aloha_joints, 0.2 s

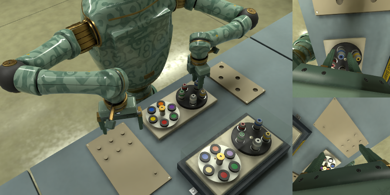R joints 130 62 -114 116 -109 106 -133, 431 -299 1042, 0 0 -100, -49 -87 0, 108. L joints 81 35 -81 129 120 -123 -152, 353 114 925, 0 1 -100, 96 -28 0, 40. Torso joints 301. Camera 936 -494 1764, -58 34 -74, 58 81 -8
[1.407, 0.613, -1.412, 2.257, 2.091, -2.142, -2.650, 0.36, 2.260, 1.079, -1.986, 2.026, -1.906, 1.847, -2.320, 0.98, 0.301]

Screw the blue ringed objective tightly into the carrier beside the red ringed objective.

[1.444, 0.620, -1.453, 2.259, 2.069, -2.086, -2.405, 0.36, 2.260, 1.079, -1.986, 2.026, -1.906, 1.847, -2.320, 0.98, 0.301]
